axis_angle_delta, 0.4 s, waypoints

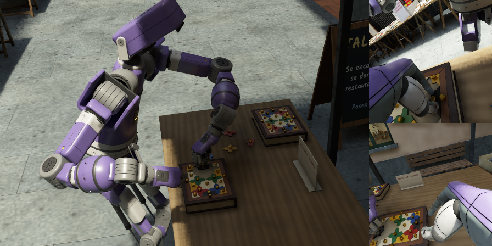R 336 -346 212, -5 71 -70, 100 6 0, 15, tips 15 26 124, 15 68 125, 6 44 74, -10 40 66. L 338 -67 67, 0 0 -100, 70 71 0, 8, tips 15 -30 125, 15 -63 126, 7 -44 71, -10 -40 65. Base. Camera 798 -1457 1135, -30 80 -51, 95 30 -9

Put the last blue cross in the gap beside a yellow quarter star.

right position: 0.0 0.0 0.0; gripper: 1.4; thumb: 0.0 0.0 0.0; index: 0.0 0.0 0.0; middle: 0.0 0.0 0.0; ring: 0.0 0.0 0.0
left position: 0.0 0.0 2.0; gripper: 0.8; thumb: 0.0 0.0 0.0; index: 0.0 0.0 -0.1; middle: 0.0 0.0 0.2; ring: 0.0 0.0 0.1
